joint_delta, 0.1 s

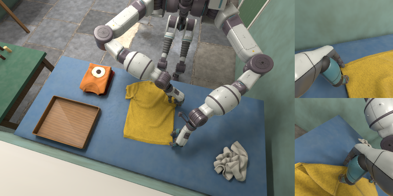R joints 122 32 -103 106 81 -40 -8, 690 86 41, 17 -3 -99, 13 99 0, 24, tips 21 27 154, 22 89 155, 9 54 93. L joints 117 38 -100 80 67 -36 68, 945 118 24, 3 -42 -91, -100 -8 0, 19, tips 21 -31 153, 23 -86 155, 9 -54 93. Torso joints 352. Base. Camera 1121 14 1053, -38 -12 -92, -25 97 -2

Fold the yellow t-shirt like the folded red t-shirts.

R493500498499491504502499t500500500i500499500m500500501 L495498501499494503504499t500500500i500500500m500500500 B500500500
